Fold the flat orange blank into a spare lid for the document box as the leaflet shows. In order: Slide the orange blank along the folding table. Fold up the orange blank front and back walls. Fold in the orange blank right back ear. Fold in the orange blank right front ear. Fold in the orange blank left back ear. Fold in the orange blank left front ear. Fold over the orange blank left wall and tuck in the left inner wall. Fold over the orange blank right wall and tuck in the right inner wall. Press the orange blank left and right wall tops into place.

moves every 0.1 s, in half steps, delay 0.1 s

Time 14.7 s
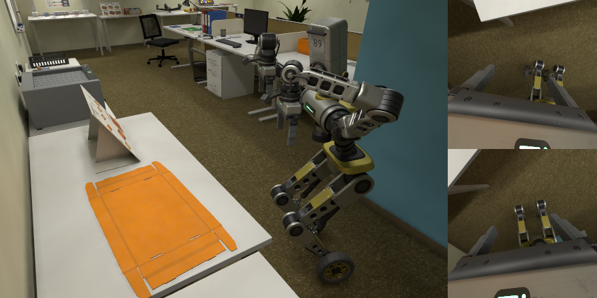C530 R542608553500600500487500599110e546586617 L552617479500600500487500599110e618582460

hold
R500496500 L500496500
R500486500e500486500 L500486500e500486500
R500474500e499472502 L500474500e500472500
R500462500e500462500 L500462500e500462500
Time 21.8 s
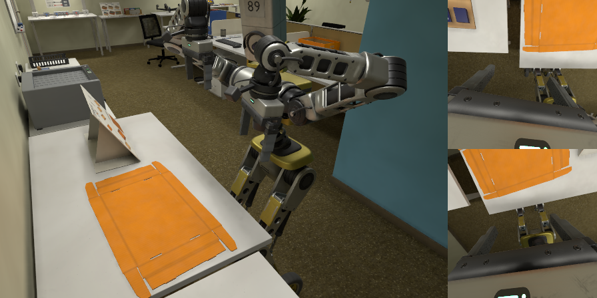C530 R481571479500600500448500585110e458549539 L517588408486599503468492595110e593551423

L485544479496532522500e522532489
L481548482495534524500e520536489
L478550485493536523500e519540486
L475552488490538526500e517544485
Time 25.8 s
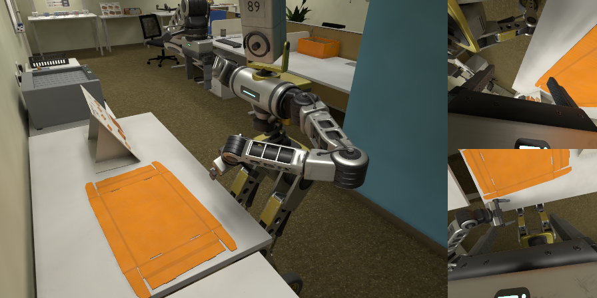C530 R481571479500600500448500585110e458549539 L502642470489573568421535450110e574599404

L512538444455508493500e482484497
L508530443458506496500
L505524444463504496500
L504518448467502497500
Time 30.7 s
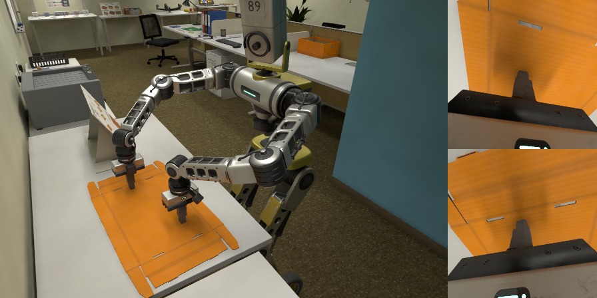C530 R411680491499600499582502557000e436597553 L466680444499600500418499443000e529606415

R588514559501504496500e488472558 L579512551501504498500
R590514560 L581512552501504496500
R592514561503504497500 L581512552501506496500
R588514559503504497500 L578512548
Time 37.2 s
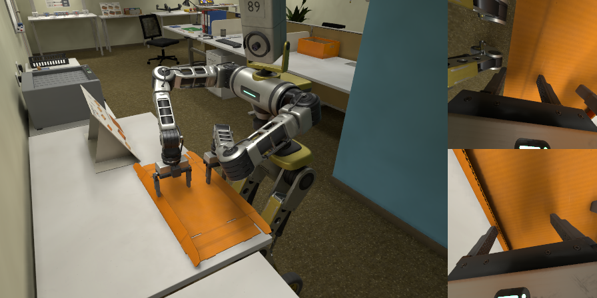C530 R453675479497600498586504552110e440587543 L492681503489599494415488449063e509616436

R525530514
R525530514
hold
hold
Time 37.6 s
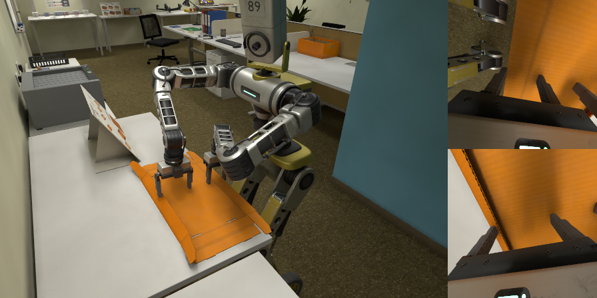C530 R453676479494600496586507551110e440587543 L492681503489599494415488448062e509616435

hold
hold
hold
hold
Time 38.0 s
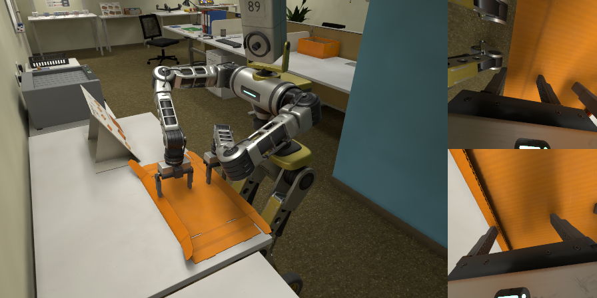C530 R454676479494600496585507551110e440587543 L492681503489599494415488448062e509616436

R513510505
R501496498508498486476 L491500494
R482490486506498490500
R470490479506498491467
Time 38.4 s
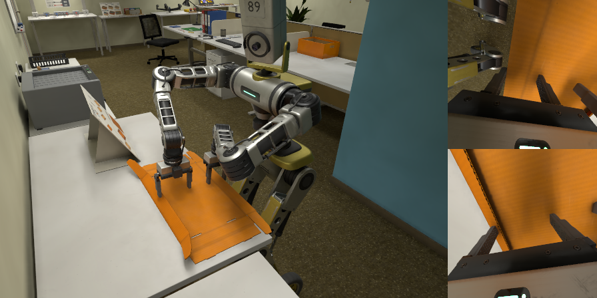C530 R452675479496600497585505552095e440587543 L492681503489599494415488448062e509616436

R457502474505500493500 L497500497
R458516475506500491477
R464532481506500491500 L500502500
R481540488506498491500
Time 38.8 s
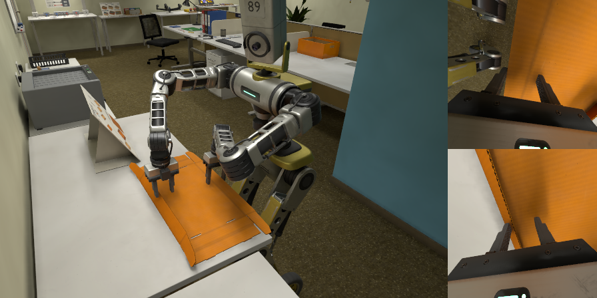C530 R445674474499600500585501552049e442591539 L491681502488599494416487448061e510616435

R498534499506500491500 L493502497497500501500
R513526510506500491500 L486502492
R522520515 L482502491501500496500
R524520516506498490500 L481500488506500491500
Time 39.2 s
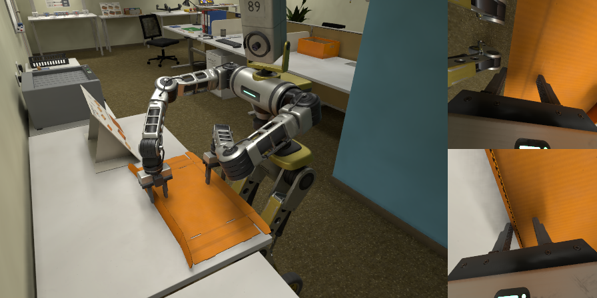C530 R440678471503600502586497552042e443596536 L491681502488599493416486448062e509616436

R526522517 L479496487510500487500
R526522517 L477494487510498485500
R526522517508500490506 L475494486510498485500
R524522516509500488500 L475494486511498483500
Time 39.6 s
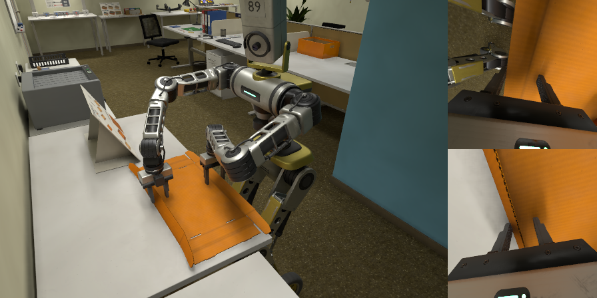C530 R441678471503600501585497552044e443595537 L491680502499600499414498448063e511616433

L475494486512498481500
R522520515 L475492486512498481500
R518520514508498490500 L474486483505498493500
R517520511506498491500 L471480482494498509500
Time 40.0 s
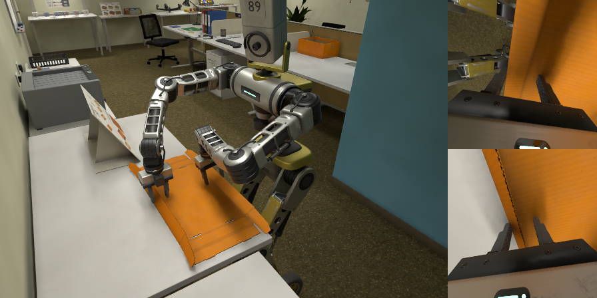C530 R441678471504600502585496552045e443596537 L490678502517598511416520449061e512616432

R515518510505500493500 L467478480489498517500
R515518510 L464480477487498521500
R516516509 L458482475487498521500
R516516509505498493500 L457486472488498519500
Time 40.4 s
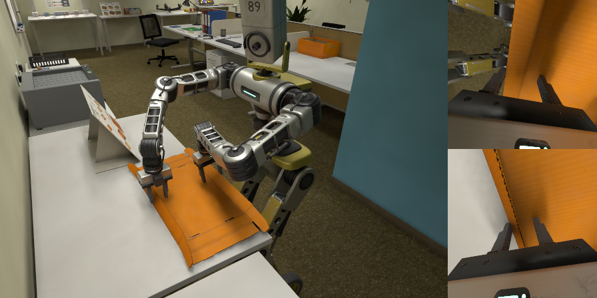C530 R440678471502600501586498552045e443596537 L488674501511599507415513449066e512613431

R515514506 L455492471489498517505
R513514505 L460496475490498513500
R515514506 L462502476
R518514509 L466510478
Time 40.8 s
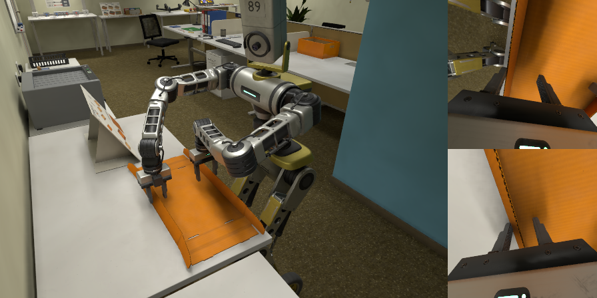C530 R439678471502600501585498552043e443596537 L482672497503600502415503448063e511610431

L468516478499500504500
L466524478
R517514507 L470530479
L476532484
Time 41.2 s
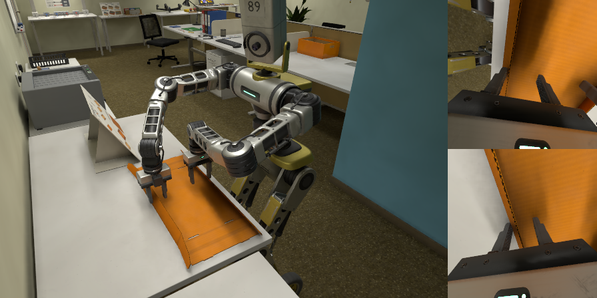C530 R439678471502600501585498552043e443596537 L477673493502600501415502448062e511610431

L485526490
hold
R517514507505498493500
hold
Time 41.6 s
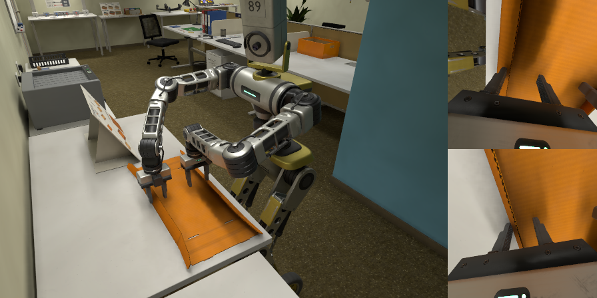C530 R439678471502600501585498552043e443596537 L475675493504600502414504448063e511610431

hold
hold
hold
hold
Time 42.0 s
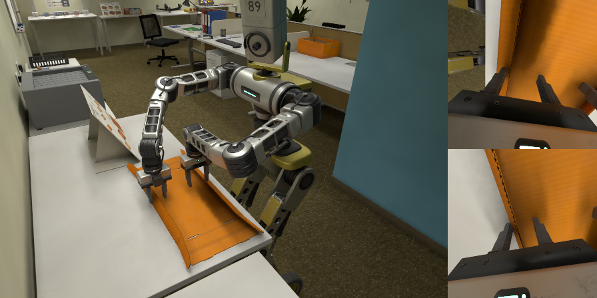C530 R439678471502600501585498552043e443596537 L475675492503600502414504448063e511611431

hold
R515514506505500493500 L503512499
L515502506
R515514506 L525496512
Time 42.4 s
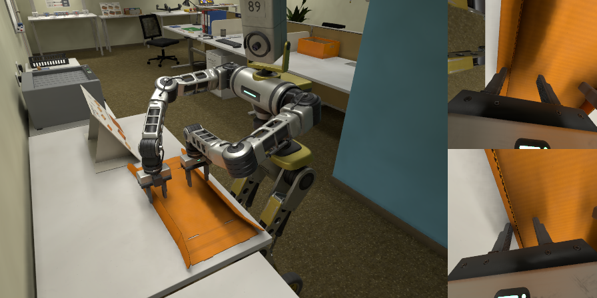C530 R439678471502600501585498552043e443596537 L475675493503600502414504448062e511610431

R507512503503498497500 L528492516
R496506499500500500500 L531492519
R486500492499500502500 L536494523
R472494484499500504500 L543498526
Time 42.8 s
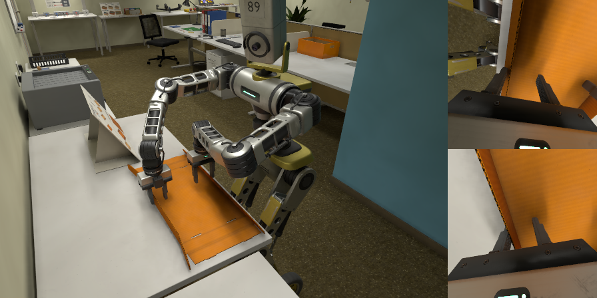C530 R440679471503600502585497552040e444596536 L480673496500600500415501448061e511610431

R468482478497500503500 L545496527
R478448485 L531474519e491486505
R489418496499500502500 L513454505500502500500
R483432515499500504500e487450521 L495456485500514500500
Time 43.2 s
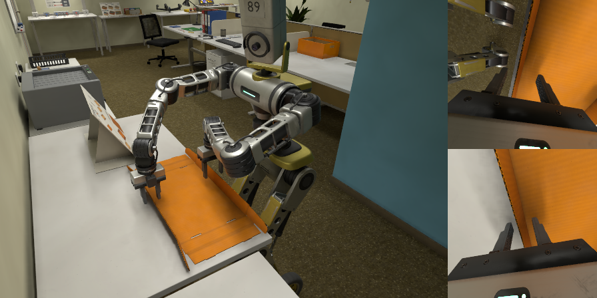C530 R434674467501600500585499552040e444595534 L490670501500600500415500448060e510610432

R471466529499500504460 L484472464500530500460
R459490542499500504500 L476488447500548500460
R454498546496500505500 L473498439501562498460
R452500550496500505500 L472500435499570497479
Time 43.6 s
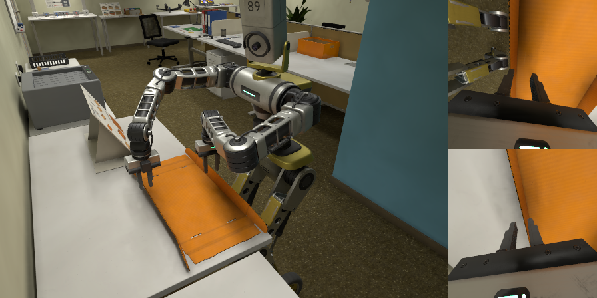C530 R428664473498600499585502552008e441587541 L487663494499600500405499467021e513604427

R451500552498500506500 L470500434498572499500
R452502550498500506500 L470502434500570500500
R452502550498500506500 L470502434500570500500
R452500550496500505500 L470502434500572500500
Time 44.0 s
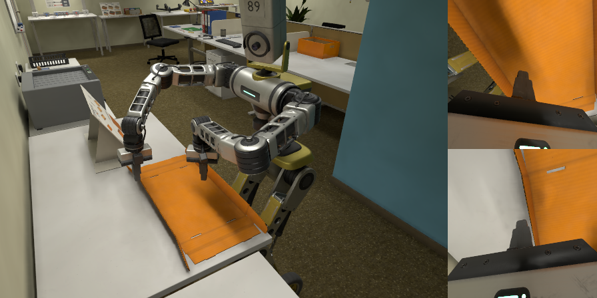C530 R419664482494600496585507552000e437586552 L481663482500600500401500513000e520600420

R452500550496500505500 L473506439500572500500
R451502552498500506500 L478528452500572500500
R452502550498500506500 L487550469499568502500
R450500549498500506500 L493556484499554502500
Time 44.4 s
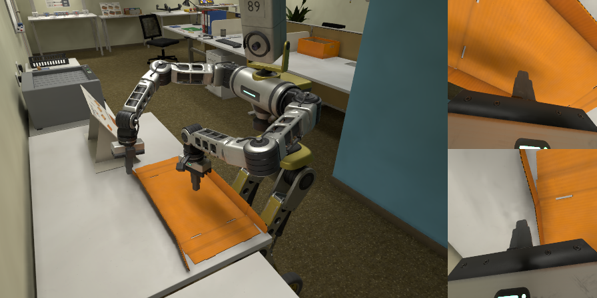C530 R407664495490599494585512552000e435586563 L475666467500600501426500567000e525599416

R453502548498500506500e498494536 L498552495498534499500
R466508536496500505500e498500527 L499552502498516499500
R480510522 L499548502
R492506510 L502530501
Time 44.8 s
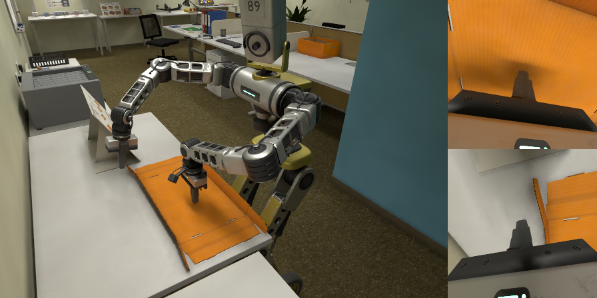C530 R398665504486599491584517552000e434586571 L474678465500600500447500585000e524604417

R497502503
L503512499500500500500
hold
R500506500
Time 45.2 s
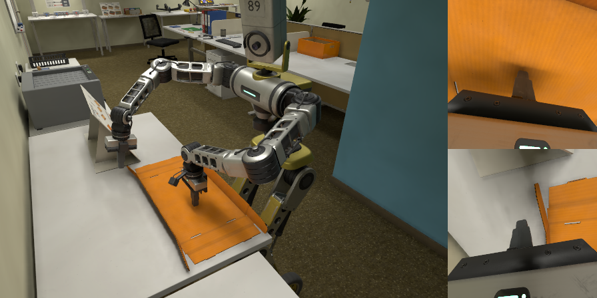C530 R397665506486599491584517552000e434586571 L474680466500600500448500585000e524606418

R501536503
R507566514503500499500
R528560543506500491500
R553538567511500483500
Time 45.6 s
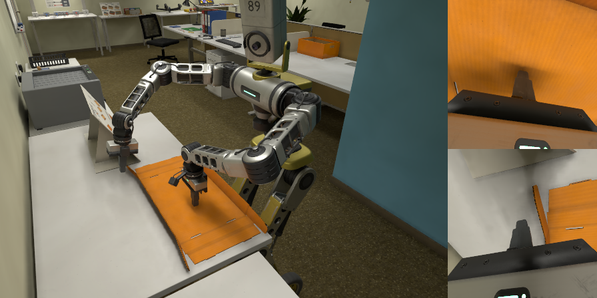C530 R397673507486599492584516552000e434590571 L474680466499600500448500585000e524606418

R575520556512500481500
R592512528509500482500e502490522
R603510496507500488500e501488498
R600506467e499490476
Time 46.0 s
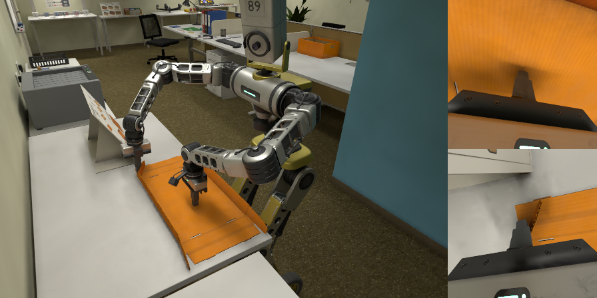C530 R412678518498600498585503552000e434590579 L474680466499600500448500585000e524606418

R575504437e498498445
R545502415
R505502403
R478494409
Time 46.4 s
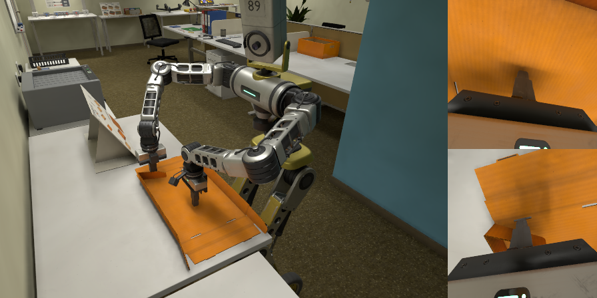C530 R429679506500600500585500552000e434589568 L474680466499600500448500585000e524606418

R488468454
R509440504
R520428530
R526432538
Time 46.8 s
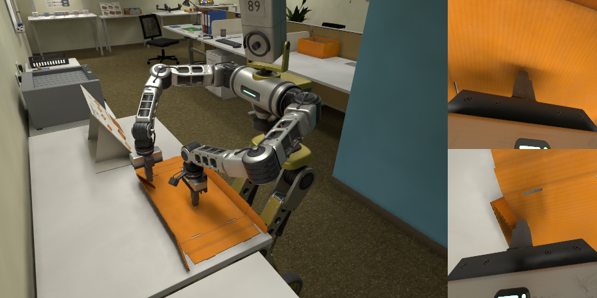C530 R428672496500600500585500552000e435588561 L474680466499600500448500585000e524606418

R545458561
R563488584e503472579
R572502595e508478583
R573500596
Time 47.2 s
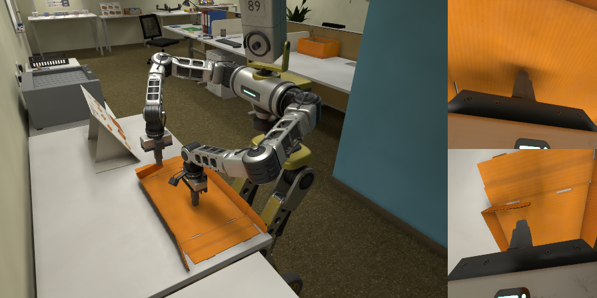C530 R437663509500600500585500552000e435580575 L474680466499600500448500585000e524606418

R575500597
R575502597
R573502596e526526592
R573502596503500497500e532542597
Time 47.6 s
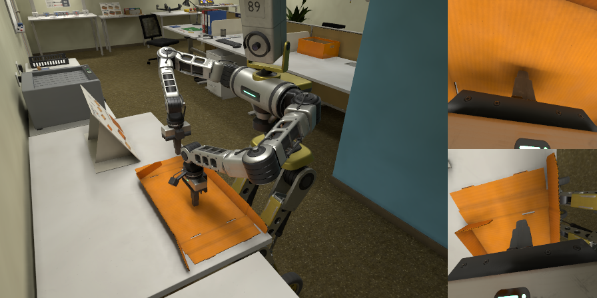C530 R453662530500600500585501552000e438579594 L474680466499600500448500585000e524606418

R573508596509500482500e539542591
R568520590516500470500e536538571
R543550558e520546536
R510574523499500502500e507550514 Le499504502
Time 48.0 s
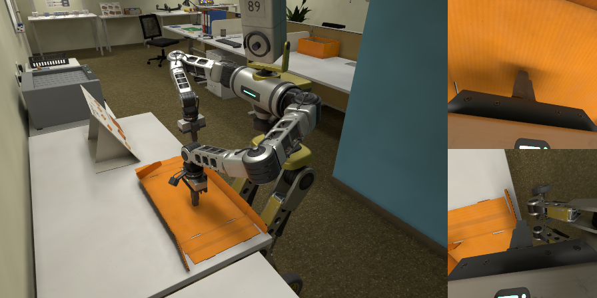C530 R469664550511599505585488552000e446588614 L474680466499600500448500585000e524606418

R463564496491500518500e508540507
R425540478488500523500e501516503
R419522455492500514500e480502468
R434512428498500506500
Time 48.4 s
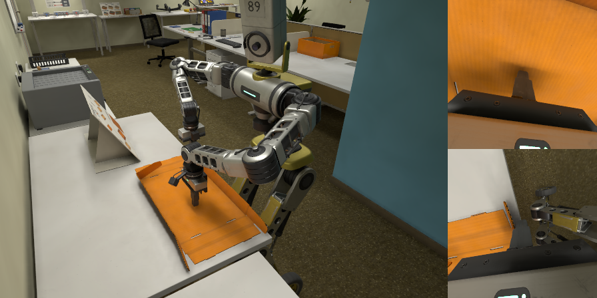C530 R463677551502600501585497552000e447595616 L474680466499600500448500585000e524606418

R459508404
R486504395
R522502403
R555502423
